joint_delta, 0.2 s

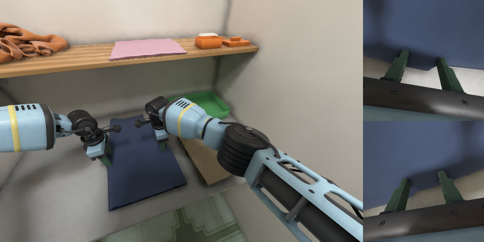R joints 102 -12 -81 39 -106 85 -56, 587 72 829, -1 4 -100, 96 28 0, 52. L joints 128 46 -126 95 -82 60 -30, 523 294 826, 0 -5 -100, -96 -28 1, 53. Torso joints 410. Base. Head -3 42. Camera 195 -4 1323, 74 -4 -67, -5 -100 0

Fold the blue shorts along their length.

R498496496492498499497500 L497499497501493498505499 B500500500 E499500
